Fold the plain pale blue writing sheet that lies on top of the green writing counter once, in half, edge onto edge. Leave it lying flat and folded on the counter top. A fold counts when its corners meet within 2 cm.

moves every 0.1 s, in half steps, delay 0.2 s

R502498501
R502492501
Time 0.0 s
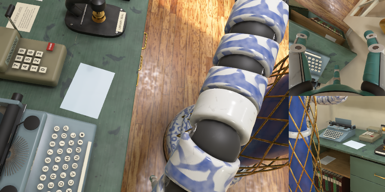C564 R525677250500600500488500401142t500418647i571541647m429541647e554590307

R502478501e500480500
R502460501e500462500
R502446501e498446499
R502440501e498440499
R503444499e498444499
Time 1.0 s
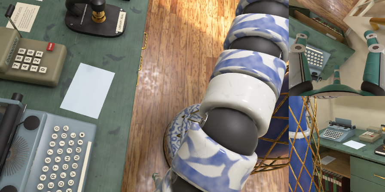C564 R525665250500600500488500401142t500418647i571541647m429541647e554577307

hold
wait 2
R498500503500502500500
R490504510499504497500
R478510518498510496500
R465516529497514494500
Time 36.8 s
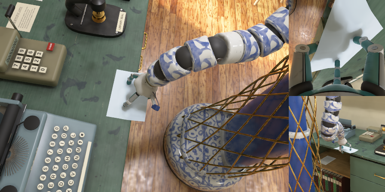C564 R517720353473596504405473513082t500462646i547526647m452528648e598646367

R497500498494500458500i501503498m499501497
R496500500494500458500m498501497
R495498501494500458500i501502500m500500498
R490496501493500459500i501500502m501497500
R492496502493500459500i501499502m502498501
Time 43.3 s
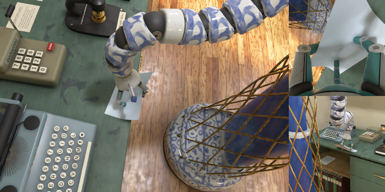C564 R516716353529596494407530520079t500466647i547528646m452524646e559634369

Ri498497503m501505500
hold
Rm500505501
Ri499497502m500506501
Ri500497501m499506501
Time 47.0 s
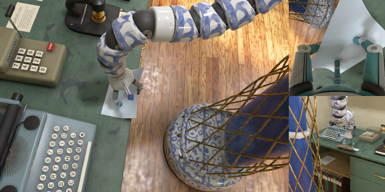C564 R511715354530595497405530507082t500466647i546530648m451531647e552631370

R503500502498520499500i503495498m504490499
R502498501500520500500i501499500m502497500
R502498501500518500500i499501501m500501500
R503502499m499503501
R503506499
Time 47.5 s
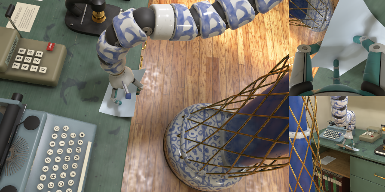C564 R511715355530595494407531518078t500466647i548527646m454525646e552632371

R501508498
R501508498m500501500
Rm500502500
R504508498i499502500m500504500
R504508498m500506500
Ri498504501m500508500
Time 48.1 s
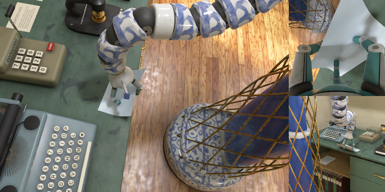C564 R511716355530595493407530521078t500466647i547526646m453525646e552632372

Ri498505501m500509501
Ri498505502m500510501
hold
hold
R500510500499500497500
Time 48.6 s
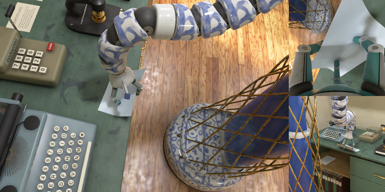C564 R511716355529595493407530521079t500466647i547527647m453527647e553632372

R500510500499502497500
hold
R500510500
R498510499499502497500
hold
R497510501498504499500
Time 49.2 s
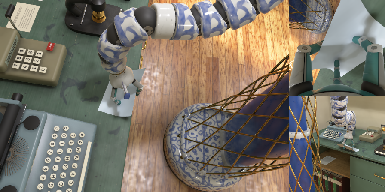C564 R511716355529595492407530522079t500466647i546526648m453528647e552632372

hold
Ri501501499m501500500
R498510499499502497500i502503498m500499500
R498510499499504497500i502504497
Ri502506497m500501501
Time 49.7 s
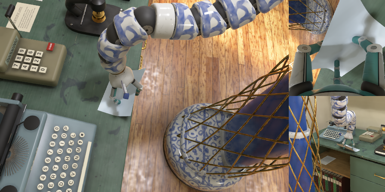C564 R510716355529595492408530524078t500466647i547525647m453526646e552632372

R501508498498504499500i502508498m500504501
R501506498i502507501m500506502
Ri499503503m501507502
R501506498497504501500
R499508497i499496502m499503500
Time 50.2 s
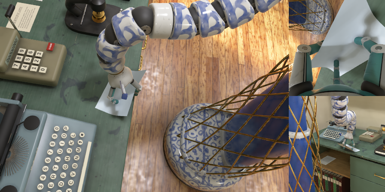C564 R510716355529595492408530526079t500466647i548530645m453525646e551632372

R498510499498504499500i499493502m499504499
Ri499492502m499505498
R501508498499502497500i499492502m499507499
R502508497499502497500i499495501m498508499
Ri498499500m498509500
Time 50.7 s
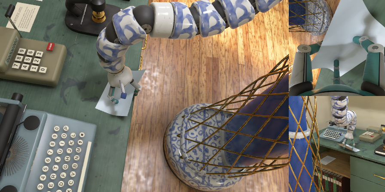C564 R509716355528595490409530528078t500466647i547525647m453526646e552632373

hold
hold
R501506498498500499500
R500506500496500500500
R502504501493500500500i500505500m500499502
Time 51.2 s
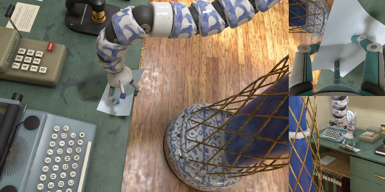C564 R509716355529595490409530529078t500466647i547522647m453528645e551632373

Ri501510499m501498503
R500504500495498501500i501508499m503496503
R498506499i501502499m504496503
R498508499498498499500i500498500m503497503
R500510496499498497500i500497500m502500502
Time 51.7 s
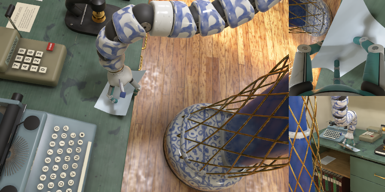C564 R509716355528595489409530529079t500466647i547530646m454526647e552632373

R503510495502500497500m500504501
Rm499508500
Rm498512499
Ri500498501m497515497
Ri500497502m497515497
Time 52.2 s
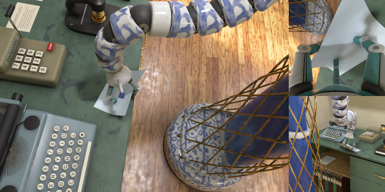C564 R508716355529595491409530529077t500466647i547528646m454523648e550631373

Ri500496502m496515497
Ri501496502m496510498
Rm496504501
hold
R504510498
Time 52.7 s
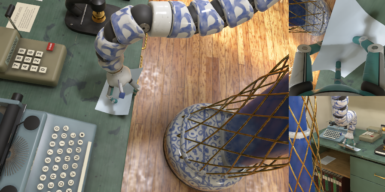C564 R508716355528595490409530529081t500466647i547526647m452535644e551631373

R504510498499498497500t500510500i500504498m501489503
Rt500510502i500506497m501486503
Rt500519495i501509496m500486503
Rt500523490i501508497m500486502
Rt500523488i502507499m502492502
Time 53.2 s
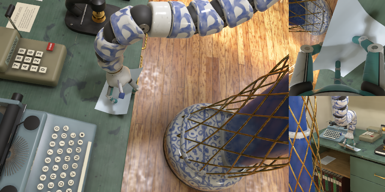C564 R508716355529595492409530529075t500473647i546526646m452529646e550631373

Rt500518491i501503502m504500502
Rt500515492i496497504m505511501
Rt500514492i496494504m501514498
Rt500514491i497492504m500514497
hold
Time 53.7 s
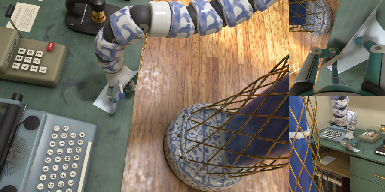C564 R508716355529595491409530529058t500506633i546530645m454519648e550631373

Rt500508491i502499500m498502500
Ri503502498m497500501
Rt500503494i505504497m497498502
Ri506505498m498496503
Rt500500498i504504500m498494503
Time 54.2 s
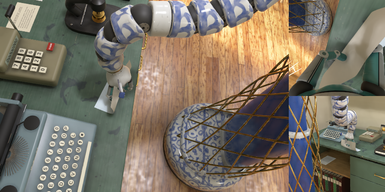C564 R508716355529595491409530529068t500520621i546526646m454528645e550631373

Rt500500497i500500501m497494502
Ri497498502m496495502
Rt500501497i495495503m496499501
Rt500501496i494494503m496503500
Ri493493503m496508498
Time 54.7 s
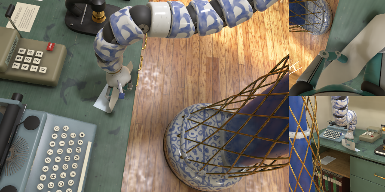C564 R508716355529595491409530529071t500521616i550529646m453523648e550631373

Ri492493502m497511497
Ri492494501m499513496
hold
hold
hold
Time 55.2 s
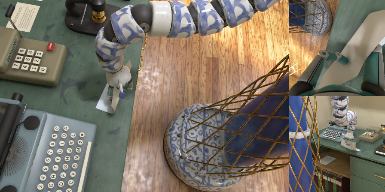C564 R508716355528595490409530529071t500522613i546523648m451531644e551631373

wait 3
R504506500
hold
hold
R503504499
hold
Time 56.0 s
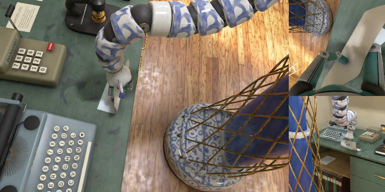C564 R508716355529595490409531529070t500522613i544522648m452534643e551631373

Ri503506499m502492504
Ri505511497m500488504
Ri503512497m500486504
Rt500500501i504512497m500486503
Ri505510498m502491502
Rt500500502i506507500m503500502
hold
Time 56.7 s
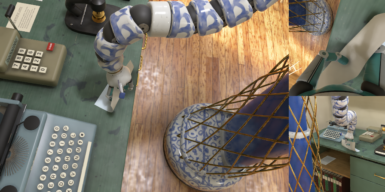C564 R508716355529595491409531528069t500522613i546530645m452519648e550631373

Ri500494503m500512498
Rt500500498i499489504m500514497
Ri500486503m500514496
Rt500500497i500486503m500514496
Rt500490512i499493502m498513497
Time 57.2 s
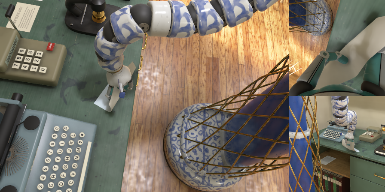C564 R508716355529595490409531529069t500522614i547528646m454524647e550631373

R502504497t500487516i498503501m496511500
Rt500489511i498513498m497502502
Rt500489507i500514497m500492504
Rt500489506i500514497m500486504
Rt500488507i500513496m500486504
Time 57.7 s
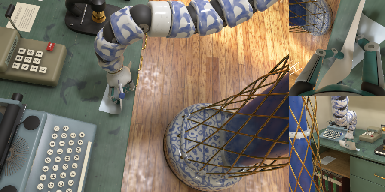C564 R508716355529595491409531529062t500509626i545522648m454534644e550631373

Rt500488506i502511496m500486503
Rt500488505i503508498m499492501
hold
Rt500492505i501491504m500511498
Rt500490509i500487504m500514497
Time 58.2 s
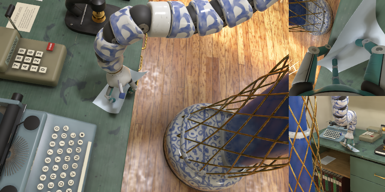C564 R508716355529595491409531528061t500491636i545535643m453516648e550631373

Rt500490509i500486504m500514497
Ri500486503m499514496
Rt500497502i500489503m498515497
Ri500497502m496513499
Ri500508501m499505502
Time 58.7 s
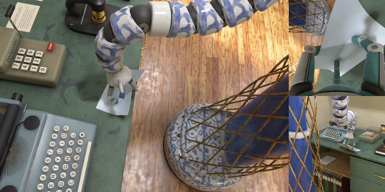C564 R508716355529595490409531529068t500478646i547519647m454530644e550631373

hold
hold
Ri501512497m499489503
Ri500514497m500486504
Ri500514496m500486504
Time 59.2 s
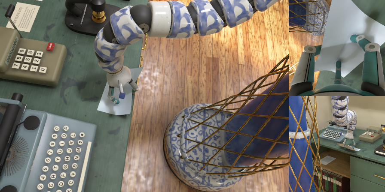C564 R508716355529595491409531529070t500478647i546521649m454534645e550631373

Ri501513496m500487503
Ri502510497m500494501
Ri504503500m500503499
hold
Ri501491504m500511498
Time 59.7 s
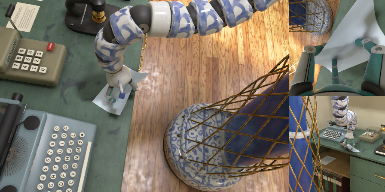C564 R508716355529595491409531528070t500478647i546535643m453516649e550631373

Ri500486504m499515497
Rm499514497
Ri500486503m497515497
Rm497513498
Ri499499502m497509501
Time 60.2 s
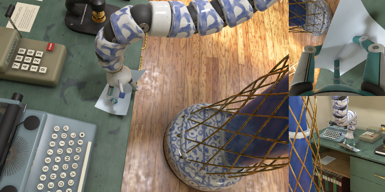C564 R509716355529595490409531529070t500478647i547522647m454529645e550631373

Ri499510500m501501503
hold
Ri500510498m500494502
Ri501512496m499490502
Ri500513496m499487502
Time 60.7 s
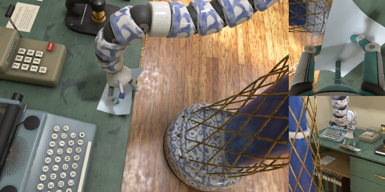C564 R508716355529595491409531529070t500478647i546523648m454532646e550631373

Ri502512496m499487502
Ri503509498
Ri504503502m501501501
Ri500494503m502512499
hold
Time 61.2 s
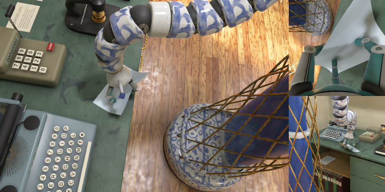C564 R509716355529595491409531528070t500478647i546533643m452517648e550631373

R502504497i502492503m500512498
R502500497i501490503m499514497
R502498497i500489503m497515497
Ri500493502m496513498
Ri499501500m496506501
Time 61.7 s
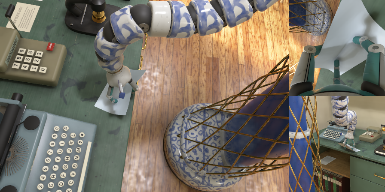C564 R508716355529595490409531529070t500478647i548523647m454530645e550631373

R501500498i500507499m498495503
Ri500507498m500486504
Ri500505499m500486504
Ri500503499m502485502
Rm503488501
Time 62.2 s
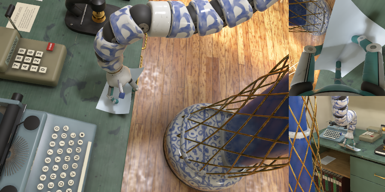C564 R508716355530595491409531529071t500478647i547525647m451528647e550631373

Rm504494499
Ri501501500m502505499
Ri502502500m500510499
Rm498509499
Ri503503500m498506499
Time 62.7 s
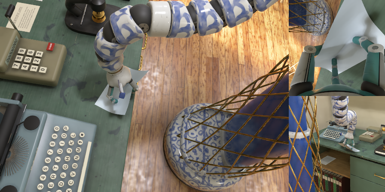C564 R509716355530595490409531528067t500478647i546527647m455519648e550631373

Rm497508498
Rm496509498
Ri502501500m496509498
Ri501500500m496506499
Ri500499500m498501501
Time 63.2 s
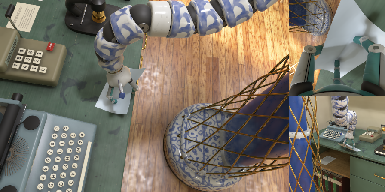C564 R509716355530595490409531529073t500478647i548528647m452530646e550631373

hold
Ri499499500m502494502
R503506499m504490502
R503508499500500500500m506486502
R504510498m507487501
R504510498499500497500i498500500m506493500
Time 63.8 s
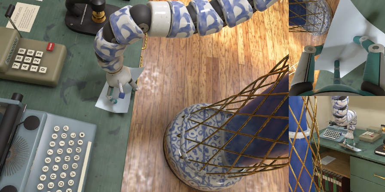C564 R508716355529595491409531529072t500478647i548527646m452526647e550631373

R501510498499500490500i498501501m501503499
R500506500498500483500i498502502m497508499
R499504502495500476500i497503503m494512499
R499504502494498474500i497503503m492517499
R498506503494498474500i497503503m491519499
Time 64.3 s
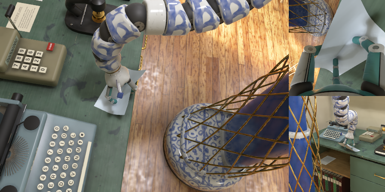C564 R508716355534593488411536528066t500478647i546526646m456522646e545629375

R501506505497500477500i500506502m491519498
R503508506498500483500i503507501m492518498
Ri506509500m494517499
hold
hold
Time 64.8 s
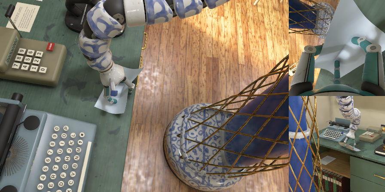C564 R507715355545588486416547527070t500478647i545526647m453530645e532622379

hold
R502510504497498498500
R504508505494498499500
R504506505493500500500i501500499m499496501
R502506504i502499498m498493502
R501506503494506499500i501496498m497491503
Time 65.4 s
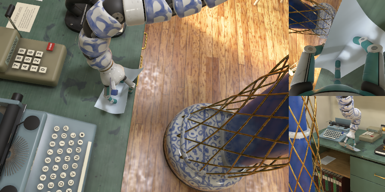C564 R507714355545588484416547526072t500478647i547529647m454530646e533623380

R502504501495512497500i501498499m497492502
R500502500495518497500i500500501m497498502
R498502499497520498500m498507501
R498502499501516498500m499515500
R501506498504510498500m497516498
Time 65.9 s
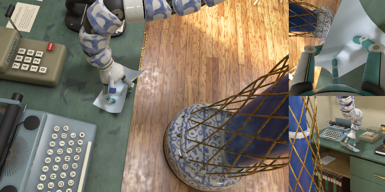C564 R506715355544588480418548530070t500478647i548526646m452519648e533624382

R501508498506504497500m498515497
R500510500m499514497
Ri499502500m499514497
Ri498504500m500514498
Ri497506501m501513501
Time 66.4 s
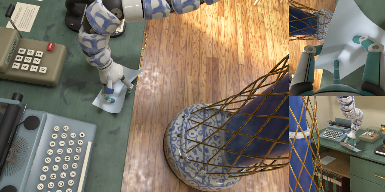C564 R506715355544588480420548536071t500478647i548525646m452527645e532623383

Ri496508501m506509502
Ri495510501m511505503
R502510501i495511501m510505503
Rt500509500i499502500m501498502
Rt500517495i500502500m500497502
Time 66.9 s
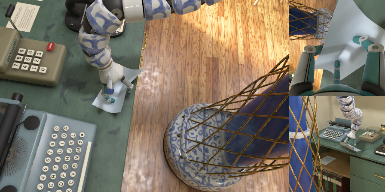C564 R506715355544588481420548536071t500478647i547526647m453528646e532623382

R503512499499500497500t500524487i500503499
Rt500524484i501506500
Rt500521482i502508500m501502502
Rt500517483i502510500m502506501
Rt500515484i503512501m502509500
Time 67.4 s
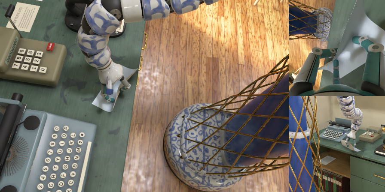C564 R505715355544588481420548536060t500509630i546525646m453524647e531622382

Rt500512486i501512501m502512499
Rt500509484i500512501m502513499
hold
hold
hold
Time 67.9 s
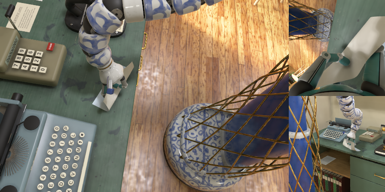C564 R506715355544588480420548536074t500527607i546528646m453527646e532623382

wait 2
R502506501
R502498501
R500492500
R499490502t500500496i501497500m499496501
R502492501t500500496i503491499m497489500
Ri503489499
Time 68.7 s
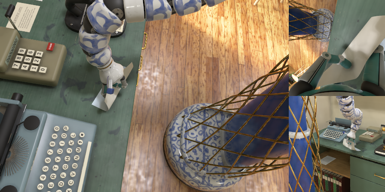C564 R506714355544588480420548536078t500528604i546533647m455534646e533623382

Rt500500499i500497500m500497500
Ri499502500m501503500
R503498499t500500501i499504500
Rt500500502
hold
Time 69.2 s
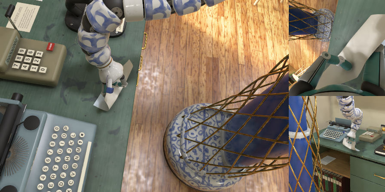C564 R506713355544587480420549536074t500528601i548525646m452525647e533623382

hold
hold
hold
hold
hold
hold
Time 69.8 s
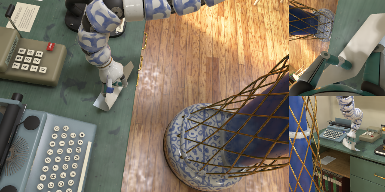C564 R506713355545587480420549536075t500528603i547527646m453526647e533623382

Ri509505500m490506500
Ri510506500m489507500
Ri515509497m485509497
Ri515509496m485509496
Ri512507497m487508497
Rt500500499i508505498m491505498
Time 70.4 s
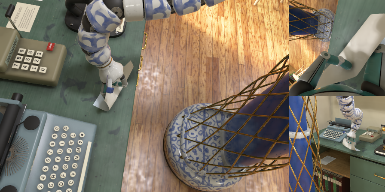C564 R506713355545587480420549536094t500528603i559534645m440534646e533623382

Rt500499497i506503499m493504498
Ri506503499m494504498
Rt500499497i505503499m494504498
Rt500499497i505503498m495503498
Rt500500498i505503498m495503498
